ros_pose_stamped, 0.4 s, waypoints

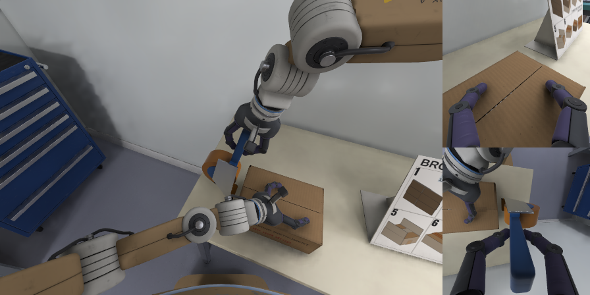R 409 -47 284, 17 23 -96, 34 90 27, 16, tips 0 -17 146, 0 15 146. L 342 -204 116, 38 -77 -51, -90 -44 0, 105, tips 0 61 147, 0 -61 147. Base. Head 0 50. Camera 93 0 664, 64 0 -77, 0 -100 0
right_pose: {position: {x: 0.4092, y: -0.0473, z: 0.2841}, orientation: {x: 0.184, y: 0.972, z: 0.130, w: 0.060}}
right_gripper: {position: 0.0156}
right_thumb: {thumb_x: 0.0000, thumb_y: -0.0171, thumb_z: 0.1462}
right_index: {index_x: 0.0000, index_y: 0.0150, index_z: 0.1459}
left_pose: {position: {x: 0.3422, y: -0.2041, z: 0.1162}, orientation: {x: 0.738, y: -0.460, z: 0.418, w: 0.261}}
left_gripper: {position: 0.1050}
left_thumb: {thumb_x: 0.0000, thumb_y: 0.0610, thumb_z: 0.1467}
left_index: {index_x: 0.0000, index_y: -0.0607, index_z: 0.1468}
base: {forward: 0.0000, left: 0.0000, turn_left: 0.000}
head: {pan: -0.001, tilt: 0.871}

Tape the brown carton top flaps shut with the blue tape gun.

right_pose: {position: {x: 0.4028, y: -0.0642, z: 0.2854}, orientation: {x: 0.183, y: 0.975, z: 0.110, w: 0.058}}
right_gripper: {position: 0.0009}
right_thumb: {thumb_x: 0.0000, thumb_y: 0.0034, thumb_z: 0.1374}
right_index: {index_x: 0.0000, index_y: -0.0191, index_z: 0.1239}
left_pose: {position: {x: 0.3413, y: -0.2029, z: 0.1065}, orientation: {x: 0.743, y: -0.463, z: 0.410, w: 0.256}}
left_gripper: {position: 0.1075}
left_thumb: {thumb_x: 0.0000, thumb_y: 0.0630, thumb_z: 0.1460}
left_index: {index_x: 0.0000, index_y: -0.0615, index_z: 0.1469}
base: {forward: -0.0001, left: 0.0000, turn_left: 0.000}
